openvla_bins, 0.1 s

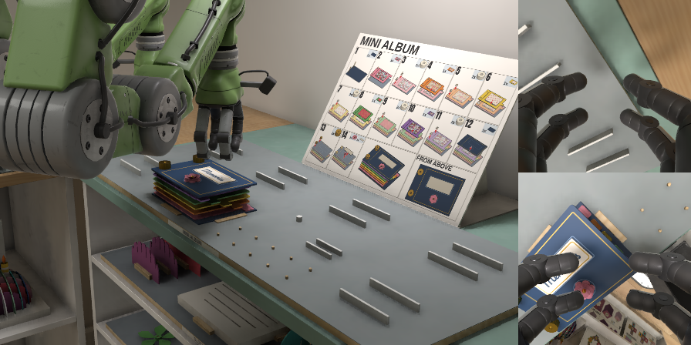R -64 -27 1198, -1 95 33, -15 32 -93, 38, tips 19 -27 131, 18 27 131, -18 26 131, -18 -26 131. L -225 -116 1554, -1 95 32, -2 -32 95, 31, tips 18 23 147, 18 -23 146, -18 -23 146, -18 23 146. Base. Camera 1277, 1 -95 -32

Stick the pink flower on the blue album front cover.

142 131 120 128 128 128 80 128 128 128 128 128 128 128 128 128 128 128 128 128 128 128 128 128 128 63 128 128 128 128 128 128 128 128 128 128 128 128 128 128 128
